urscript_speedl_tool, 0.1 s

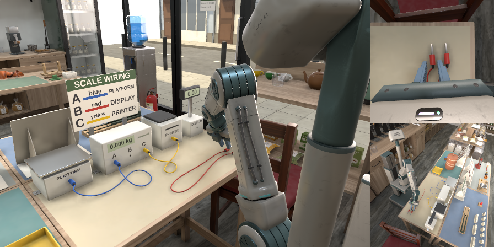R 175 530 1045, 31 87 39, 78 0 -63, 24. Base. Camera 568, 0 38 93, 100 0 0

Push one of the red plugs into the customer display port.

speedl(in_tool([0.001, 0.006, 0.068, 0.00, 0.00, 0.00]), a=5)
rq_move(199)
set_base([0.000, 0.000, 0.00])
